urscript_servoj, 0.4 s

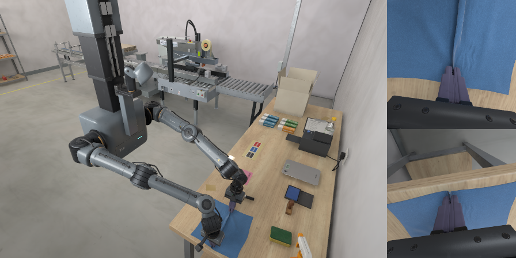R joints 87 -6 -142 20 -50 55 49, 692 -117 916, 0 20 -98, -100 0 0, 2. L joints 88 -6 -141 22 -49 53 -130, 688 102 916, 0 -21 -98, -100 0 0, 2. Torso joints 440. Base. Camera 910 -649 1898, -45 72 -53, 85 53 0
servoj([1.5162, -0.0962, -2.4823, 0.3449, -0.8692, 0.9536, 0.8468]) # right
rq_move(249) # right
servoj([1.5301, -0.0985, -2.4586, 0.3863, -0.8622, 0.9297, -2.2626]) # left
rq_move(249) # left
set_torso([0.440])
set_base([0.000, 0.000, 0.0000])

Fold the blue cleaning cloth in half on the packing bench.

servoj([1.5246, -0.0890, -2.4627, 0.3573, -0.8913, 0.9396, 0.8283]) # right
rq_move(243) # right
servoj([1.5399, -0.0890, -2.4308, 0.4094, -0.8858, 0.9074, -2.2784]) # left
rq_move(255) # left
